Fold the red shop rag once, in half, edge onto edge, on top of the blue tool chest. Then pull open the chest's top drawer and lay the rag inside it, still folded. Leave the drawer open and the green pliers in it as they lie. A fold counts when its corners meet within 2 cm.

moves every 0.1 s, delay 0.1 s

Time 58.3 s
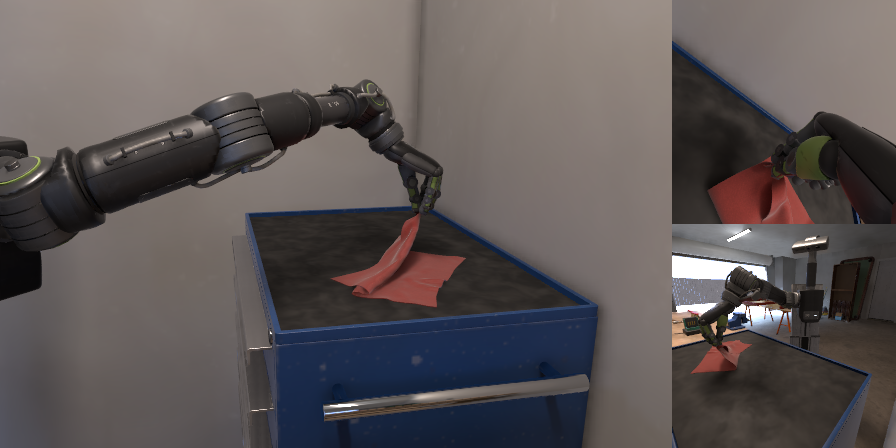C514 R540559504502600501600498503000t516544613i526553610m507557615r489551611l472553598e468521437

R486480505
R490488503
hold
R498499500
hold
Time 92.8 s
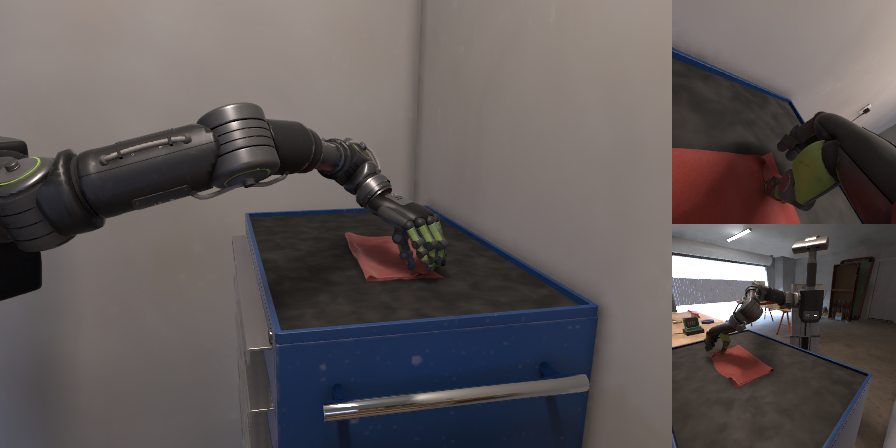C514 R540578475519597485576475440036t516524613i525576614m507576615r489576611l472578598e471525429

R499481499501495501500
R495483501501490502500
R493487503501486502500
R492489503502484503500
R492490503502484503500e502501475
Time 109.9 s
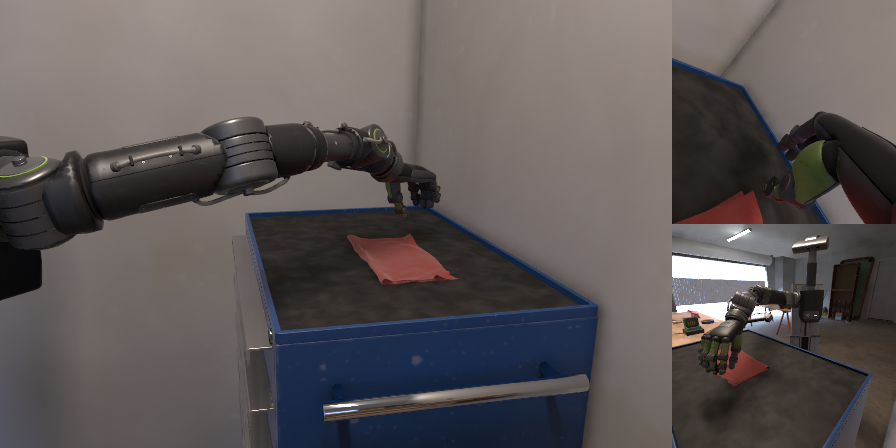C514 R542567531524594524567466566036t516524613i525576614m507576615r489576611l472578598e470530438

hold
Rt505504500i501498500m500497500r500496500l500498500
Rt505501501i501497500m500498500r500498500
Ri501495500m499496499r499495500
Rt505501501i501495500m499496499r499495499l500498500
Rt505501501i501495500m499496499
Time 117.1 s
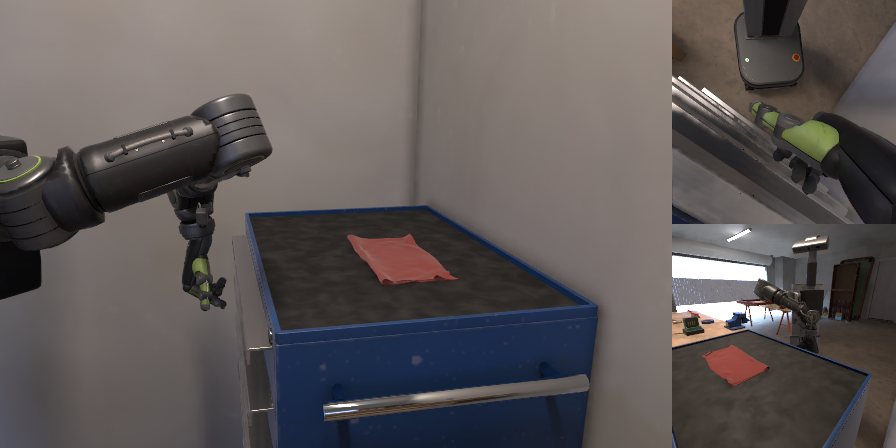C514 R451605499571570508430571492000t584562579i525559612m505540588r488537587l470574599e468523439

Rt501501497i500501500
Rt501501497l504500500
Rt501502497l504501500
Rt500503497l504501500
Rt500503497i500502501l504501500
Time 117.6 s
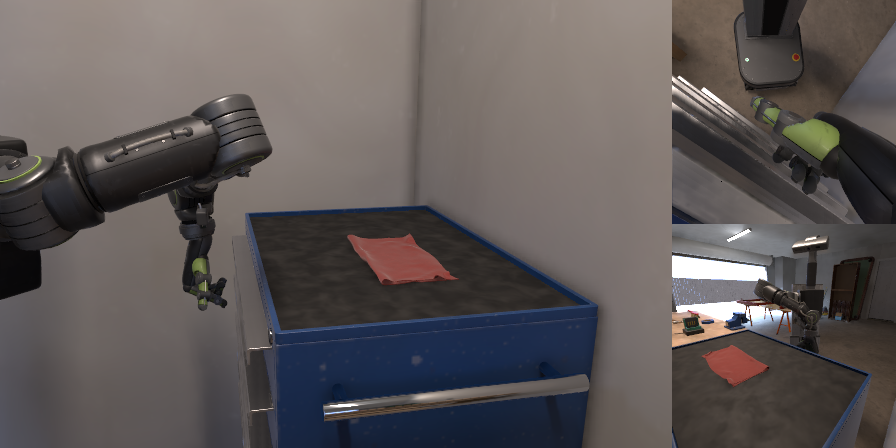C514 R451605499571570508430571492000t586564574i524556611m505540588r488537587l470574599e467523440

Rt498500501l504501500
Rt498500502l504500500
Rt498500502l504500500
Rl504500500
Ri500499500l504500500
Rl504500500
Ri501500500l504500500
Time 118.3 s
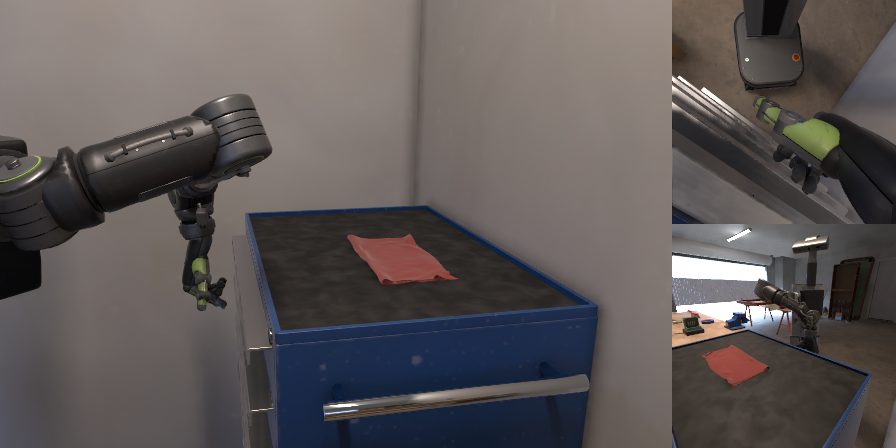C514 R451605499571570508430571492000t583565575i525558612m505540588r488537587l470574599e467523440

Ri500501500l504500500
Ri500502500l504501500
Rl504501500
Ri500502501l504501500
Rl504500500
Rl504500500
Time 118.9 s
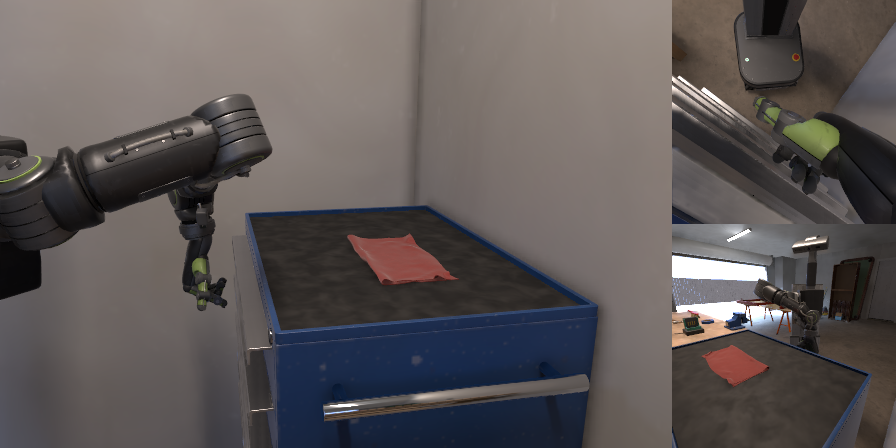C514 R451605499571570508430571492000t583565575i524558612m505540588r488537587l470575599e467523440

R500501500l504500500
R507508501l504500500
R515514503500500499500l504500500
R520511504l504500500
R521503505l504500500
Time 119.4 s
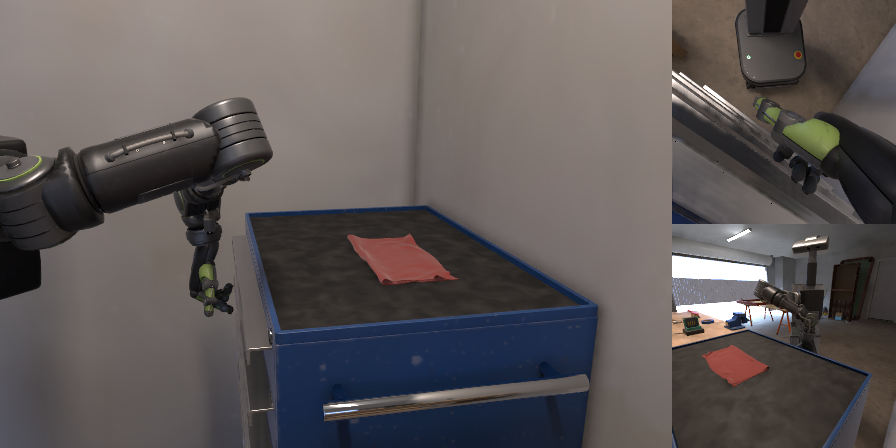C514 R456609500571570508431572492000t583565575i524558612m505540588r488537587l470574599e468525440

R518495504l504500500
R514490503l504500500
R508486502l504500500
R501485500l504500500
R493489499l504501500
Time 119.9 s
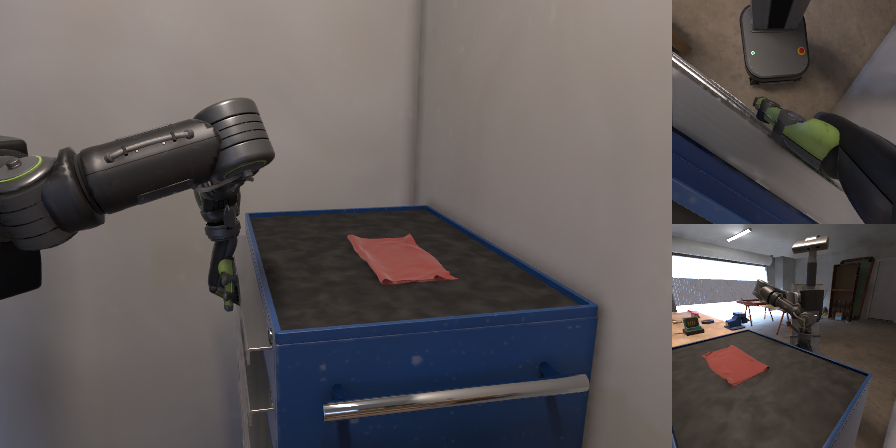C514 R462605502571570508431572492000t583565575i524558612m505540588r488537587l470574599e468524437

R486495498l504501500
R482499497l504501500e499500502
R479499496l504500500e499500502
R469498494m500500499l504500500e498498504
R457497491l504500500
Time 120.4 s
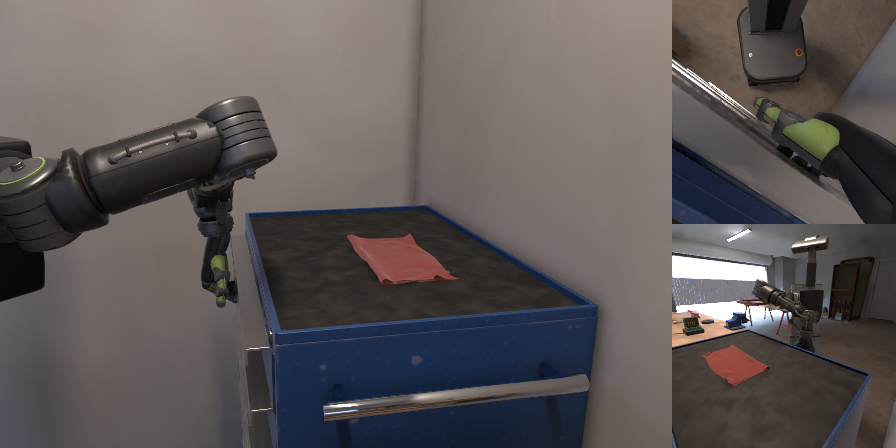C514 R457604501571570507430572493000t583565575i524558612m505540590r488538589l470574599e468523438

R445497489l504500500
R441497488l504500500
R443499489l504500500e488494520
R444499489l504500500e486496523
R443499489l504500500e484497525
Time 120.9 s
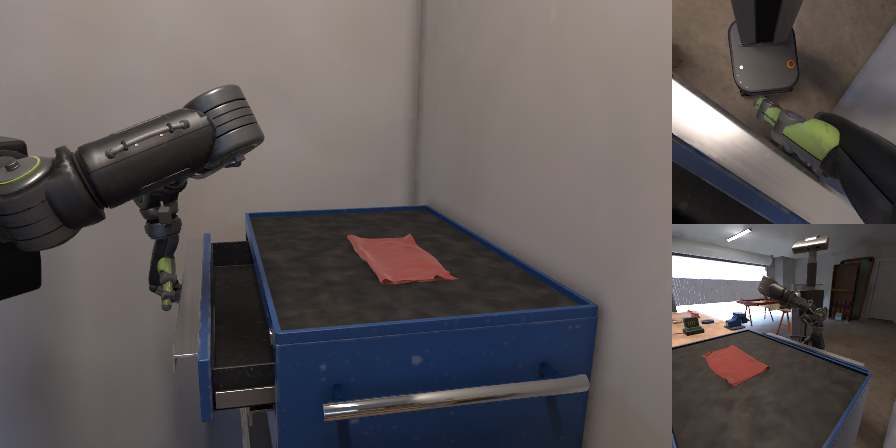C514 R431604495572569507431572492000t583565575i524558612m505540590r488538588l470574599e463520447

R442498488l504500500
R441499488l504500500
R442499488l504500500
R446499489m500499499l504501500
R452499491l504501500e475501523
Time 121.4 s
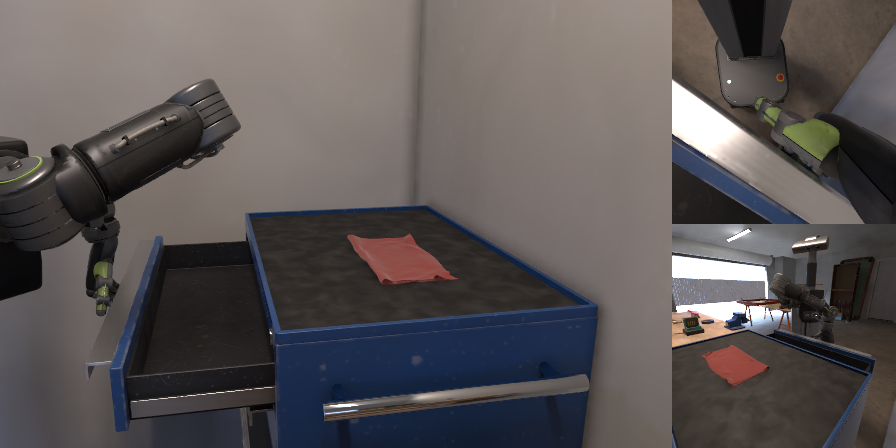C514 R405604490572569507431572492000t583565575i524558612m505540590r488538588l470574599e450518461

R462499493l504501500e480504518
R472499495l504500500
R485499497l504500500
Rl504500500
Rl504500500
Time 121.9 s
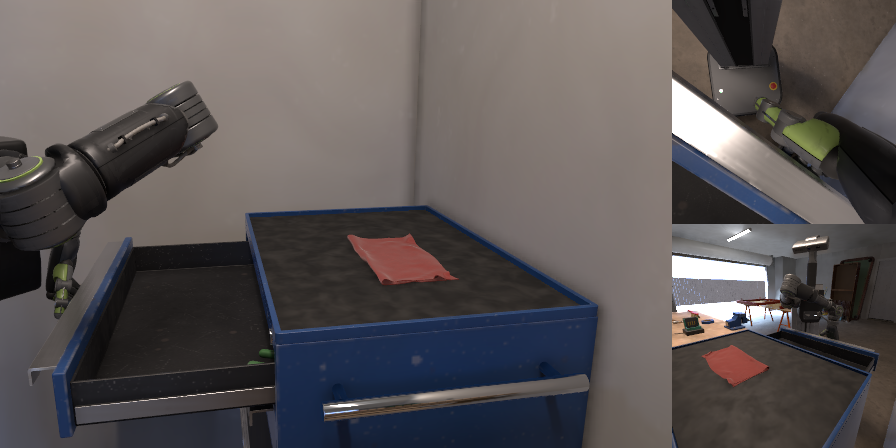C514 R394604487572569508431572492000t583565575i524558612m505540590r488538588l470574599e443519467

Rl504500500
R498499500l504500500
R498504500l504500500
R497513500l504500500
R488515498l504500500
R475508495l504500500
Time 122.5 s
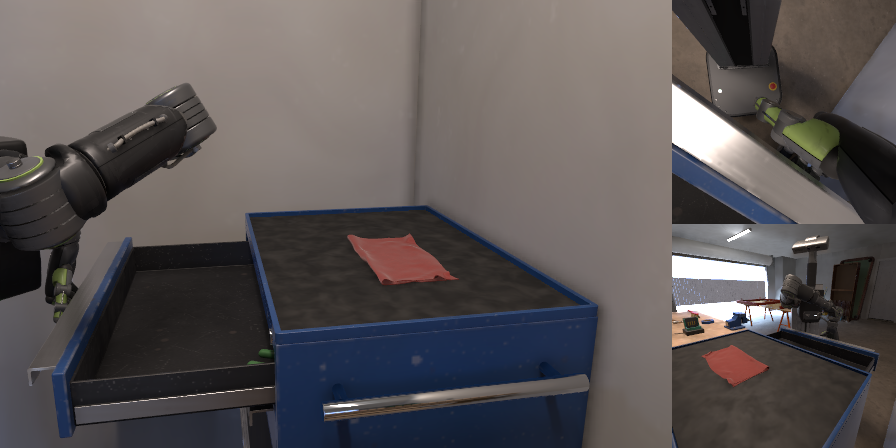C514 R392608487571570508431572492000t583565575i524558612m505540589r488537587l470574599e441521468

R470490493l504500500
R479469495l504501500e493492500
R491454498l504500500e505486492
R499447499e510482487
R501446500l504500500e507482487
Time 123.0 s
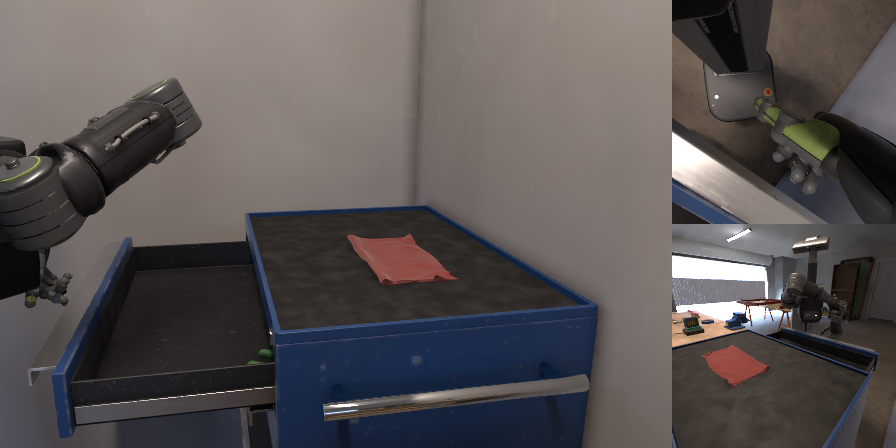C514 R384593485571570508431572492000t583565575i524558612m505540589r488537587l470573599e438516468

R500446500l504501500e507483487
R500457500l504501500e504487490
R500476500l504501500
Rl504501500
Rl504500500
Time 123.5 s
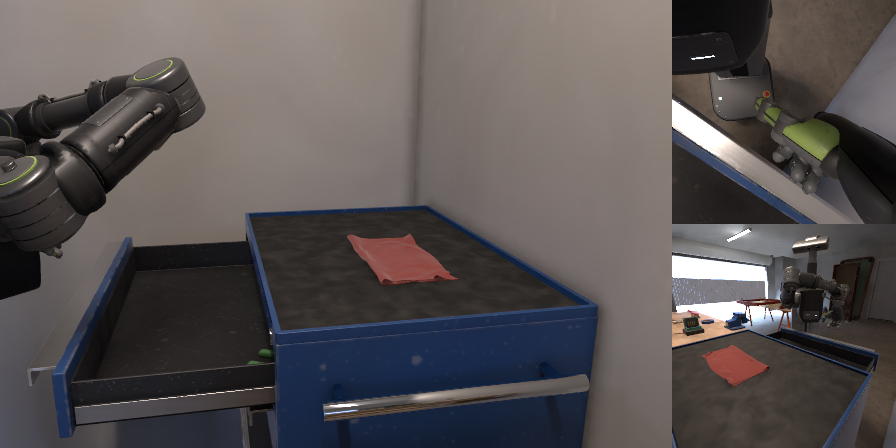C514 R384576485571570508431572492000t583565575i524558612m505540589r488537587l470574599e440511464

Rl504500500
Rl504500500
Rl504500500
Rl504500500
R501500500l504500500
Rl504500500
Rl504501500
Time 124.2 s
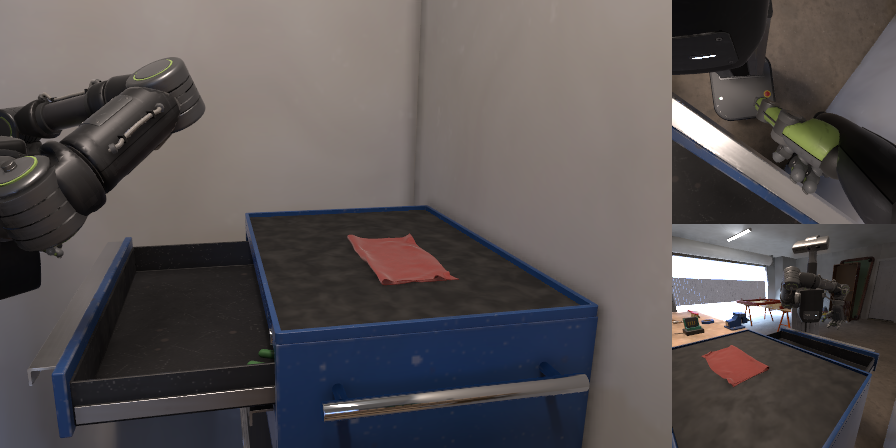C514 R384576485571570508431572492000t583565575i524558612m505540589r488537587l470574599e440511464

Rl504500500
hold
R502499500501501500500t496494509i500508502m500510515r500510514l503494501
R515492504503507503500t485482523i500513502m501528523r501529523l503500500
R530485507506513505500t467471533i500517502m501530520r501538520l502507499
R539480510507517507500t445465529i500513501m501527511r501529510l502509499
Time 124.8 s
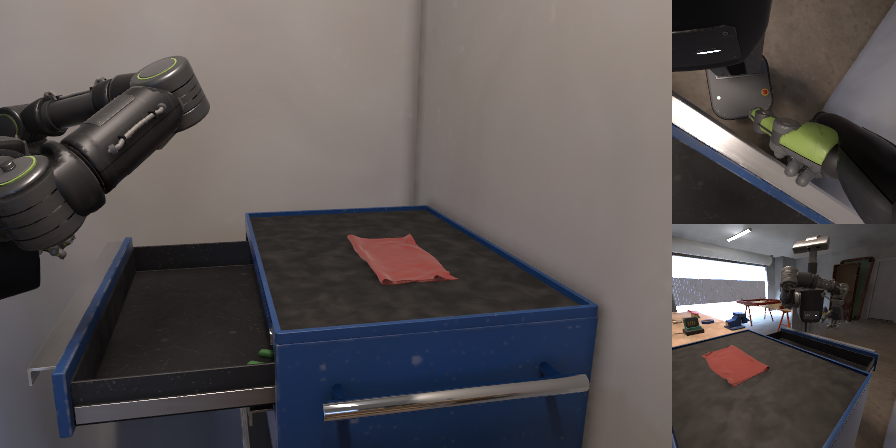C514 R390573487570572504428570501001t570549597i525570614m506562610r488562609l470573599e446510459

R541479510508518507500t449473517m501516504r500516503e537503464
R540479510507517507500e533506464
R540479510507517506500t485493500r500503500e529507463
R540480510507517506500t493497500e524507464
R542482511508518506500t496499500e521508464
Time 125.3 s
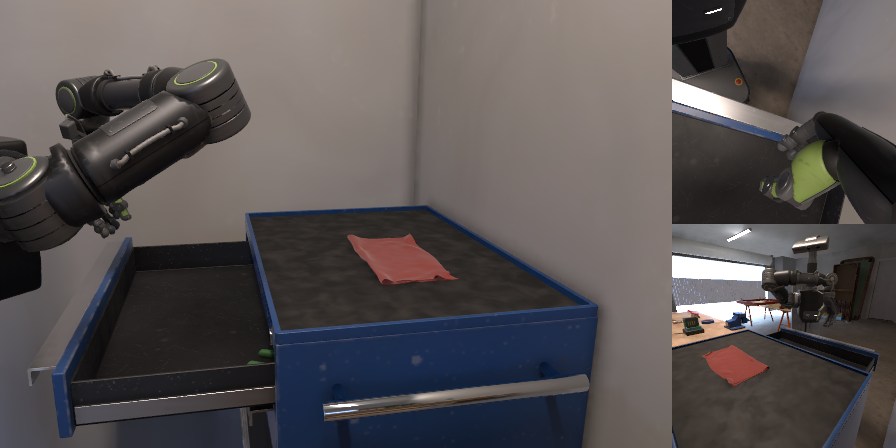C514 R410563492560580495425558532039t519522613i525578614m507578614r488578611l472576599e462513441

R546487511508517506500e519512465
R551492512507517506500e517515466
R554497513507516506500e515519469
R555501514507516506500
R555504514507515506500
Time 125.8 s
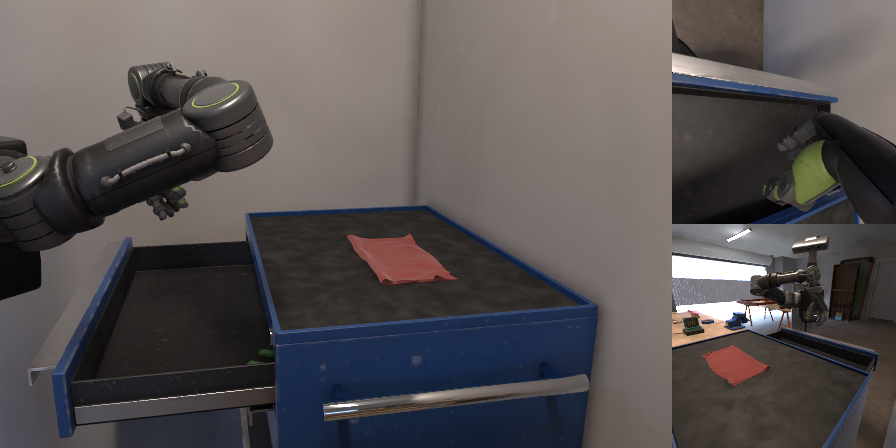C514 R435560497547587490432544559040t516522614i525578614m507578614r489579611l472577599e471521424

R556505514506515505500
R556505514506515505500
R556504514507515505500
R556504513507515505500
R556504513507515505500
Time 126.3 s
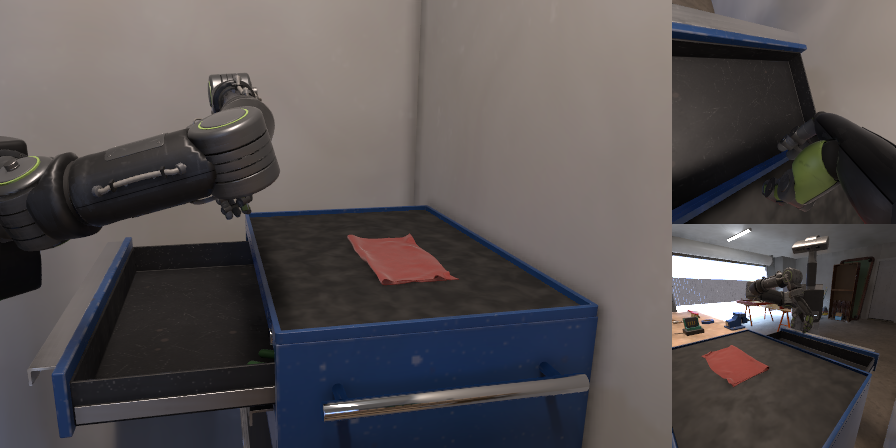C514 R464563504535593489447530580040t516522614i525578614m507578614r489579611l472577599e473527416

R555505513507515506500
R555504514507515506500
R556505513507515505500e502508508
R555504513507515505500
R555504513507515505500
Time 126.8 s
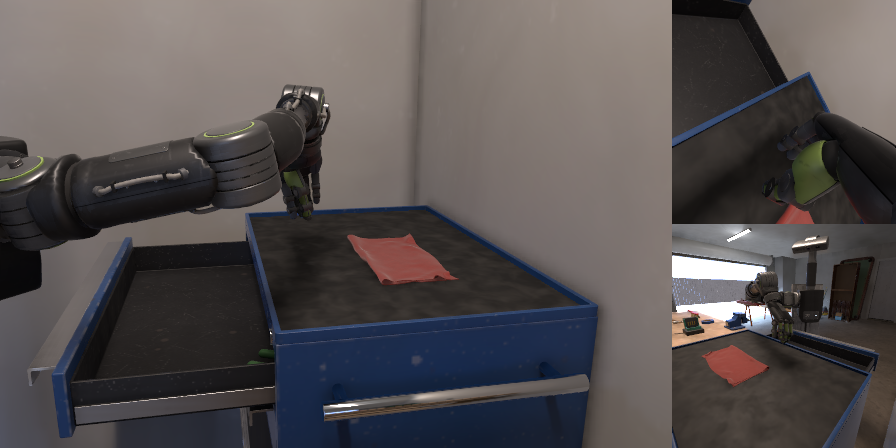C514 R492566510522597492468515593040t516522614i525578614m507578614r489579611l472577599e473530419

R554503514507515505500
R553504514507515505500
R550504513507514505500
R542503511506511504500
R533501509504509503500
